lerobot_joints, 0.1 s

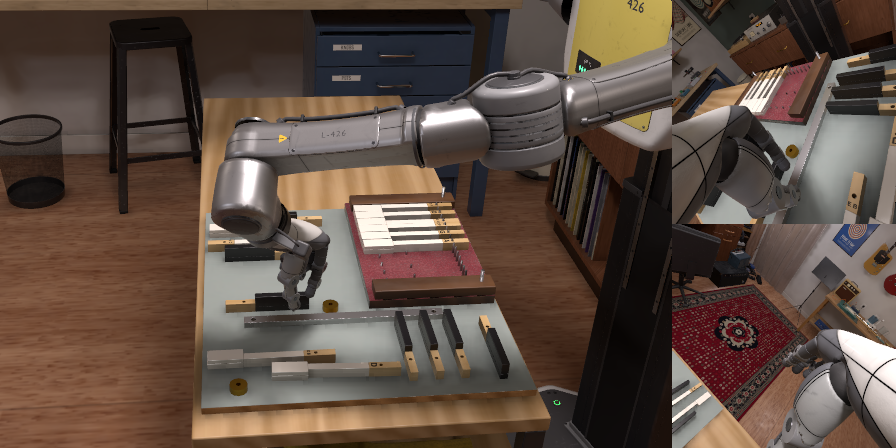R joints 77 74 -28 95 -102 101 -147, 595 -318 502, 0 0 -100, 100 0 0, 104, tips 9 -10 133, 25 112 135, 7 113 135, -11 113 131. L joints 83 26 -87 46 133 -90 -115, 683 100 87, 0 -3 -100, 83 56 -2, 9, tips 16 -32 134, 17 -69 136, 7 -47 80, -11 -44 71. Torso joints 795. Camera 1038 1061 810, -33 -79 -51, -93 37 3
{"right_j1.pos": 77.3, "right_j2.pos": 74.4, "right_j3.pos": -28.4, "right_j4.pos": 94.6, "right_j5.pos": -101.6, "right_j6.pos": 100.9, "right_j7.pos": -146.6, "right_grip.pos": 100, "right_thumb_x.pos": 8.8, "right_thumb_y.pos": -9.9, "right_thumb_z.pos": 133.1, "right_index_x.pos": 24.9, "right_index_y.pos": 112.2, "right_index_z.pos": 134.9, "right_middle_x.pos": 6.5, "right_middle_y.pos": 112.7, "right_middle_z.pos": 135.3, "right_ring_x.pos": -11.4, "right_ring_y.pos": 113.1, "right_ring_z.pos": 131.3, "left_j1.pos": 82.8, "left_j2.pos": 25.5, "left_j3.pos": -86.5, "left_j4.pos": 46.1, "left_j5.pos": 132.9, "left_j6.pos": -89.6, "left_j7.pos": -115.1, "left_grip.pos": 9, "left_thumb_x.pos": 15.5, "left_thumb_y.pos": -32.3, "left_thumb_z.pos": 134.4, "left_index_x.pos": 16.5, "left_index_y.pos": -69.1, "left_index_z.pos": 135.6, "left_middle_x.pos": 7.1, "left_middle_y.pos": -46.9, "left_middle_z.pos": 80.1, "left_ring_x.pos": -10.6, "left_ring_y.pos": -43.7, "left_ring_z.pos": 71.0, "t1.pos": 795.3}

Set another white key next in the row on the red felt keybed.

{"right_j1.pos": 77.2, "right_j2.pos": 74.5, "right_j3.pos": -28.4, "right_j4.pos": 94.7, "right_j5.pos": -101.5, "right_j6.pos": 100.8, "right_j7.pos": -146.7, "right_grip.pos": 100, "right_thumb_x.pos": 8.8, "right_thumb_y.pos": -9.9, "right_thumb_z.pos": 133.1, "right_index_x.pos": 24.9, "right_index_y.pos": 112.2, "right_index_z.pos": 134.9, "right_middle_x.pos": 6.5, "right_middle_y.pos": 112.7, "right_middle_z.pos": 135.4, "right_ring_x.pos": -11.4, "right_ring_y.pos": 113.0, "right_ring_z.pos": 131.4, "left_j1.pos": 81.9, "left_j2.pos": 30.4, "left_j3.pos": -87.0, "left_j4.pos": 47.8, "left_j5.pos": 136.5, "left_j6.pos": -78.6, "left_j7.pos": -107.0, "left_grip.pos": 9, "left_thumb_x.pos": 16.0, "left_thumb_y.pos": -32.4, "left_thumb_z.pos": 134.4, "left_index_x.pos": 16.4, "left_index_y.pos": -68.8, "left_index_z.pos": 135.6, "left_middle_x.pos": 7.0, "left_middle_y.pos": -47.0, "left_middle_z.pos": 80.3, "left_ring_x.pos": -10.6, "left_ring_y.pos": -43.2, "left_ring_z.pos": 70.5, "t1.pos": 796.0}
